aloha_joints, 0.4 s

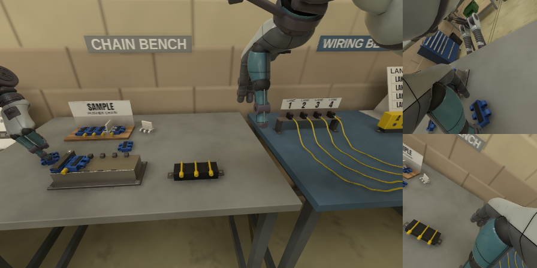R joints 144 49 -75 124 80 -97 72, 639 -124 1113, 0 0 -100, 100 0 0, 119, tips 21 -14 152, 30 130 154, 6 130 155. L joints 127 52 -85 47 122 -115 -142, 796 532 901, 18 -21 -96, 78 63 0, 43, tips 21 -14 154, 21 -101 155, 9 -54 93. Torso joints 275. Base. Camera 270 -3 1250, 87 -2 -49, -3 -100 0
[2.219, 0.905, -1.488, 0.826, 2.127, -2.008, -2.471, 0.36, 0.021, -0.014, 0.154, 0.021, -0.101, 0.155, 0.009, -0.054, 0.093, 2.521, 0.862, -1.309, 2.160, 1.398, -1.695, 1.260, 1.00, 0.021, -0.014, 0.152, 0.030, 0.130, 0.154, 0.006, 0.130, 0.155, 0.275, 0.000, 0.000, 0.000]

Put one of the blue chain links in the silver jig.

[2.178, 0.904, -1.477, 0.831, 2.112, -1.983, -2.496, 0.37, 0.021, -0.014, 0.154, 0.021, -0.101, 0.155, 0.009, -0.054, 0.094, 2.521, 0.863, -1.309, 2.161, 1.398, -1.694, 1.260, 1.00, 0.021, -0.014, 0.152, 0.030, 0.130, 0.154, 0.006, 0.130, 0.155, 0.275, 0.000, 0.000, 0.000]
